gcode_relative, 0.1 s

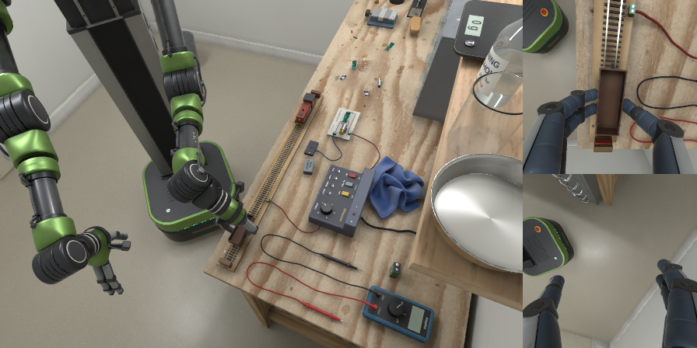R 687 -134 916, 0 0 -100, 97 -26 0, 126, tips 0 -75 146, 12 74 147, -12 74 147. L 716 200 908, -1 10 -99, 71 70 6, 29, tips 0 23 145, 12 -23 146, -12 -23 146. Camera 1125 213 1741, -55 10 -83, 33 94 -11

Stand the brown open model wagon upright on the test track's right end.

T2 G91 G1 X0.0 Y-0.3 Z-1.2 A0.3 B0.2 C0.0 S14.4
